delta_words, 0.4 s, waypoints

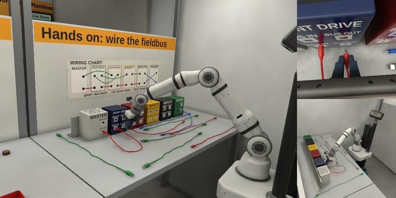R -96 461 1307, -34 88 32, 68 0 73, 11. Base. Camera 510, 1 21 98, 100 -6 0

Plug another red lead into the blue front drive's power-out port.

R left 7 away 7 close 11 B500500500
